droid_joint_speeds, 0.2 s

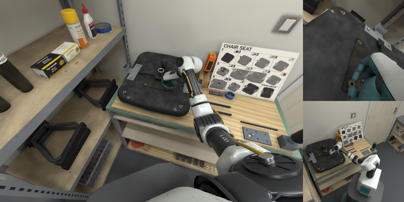R joints 35 23 78 48 -87 -46, 569 -320 102, 0 0 -100, 70 72 0, 6, tips 17 29 107, 19 57 108, 6 44 67, -10 42 60, -22 40 54. Torso joints 381. Base. Head -20 50. Camera 73 -31 677, 59 -22 -78, -34 -94 0

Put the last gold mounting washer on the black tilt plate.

[-0.01, -0.01, -0.05, 0.00, 0.04, -0.04, 0.96, 0.000, 0.000, 0.000, 0.000, 0.000, 0.000, 0.000, 0.000, 0.000, 0.000, 0.000, 0.000, 0.000, 0.000, 0.000, 0.000, 0.000, 0.000, 0.00, 0.00, 0.00]
